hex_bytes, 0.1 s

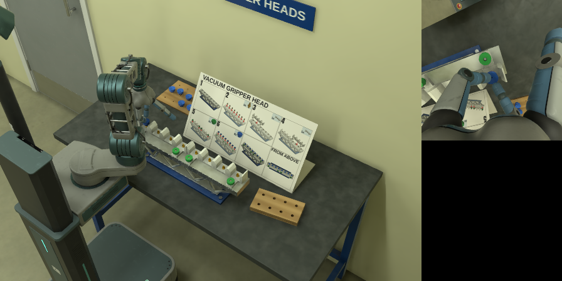R -316 1405 1524, 0 100 0, 21 0 98, 11, tips 0 -15 156, 124 0 138, 0 14 155, -123 0 139. Base. Camera 1579, -2 71 70, 100 3 0

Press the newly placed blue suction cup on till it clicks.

800800800800800800EF08008008008008008008007EF7FA800800800800800800
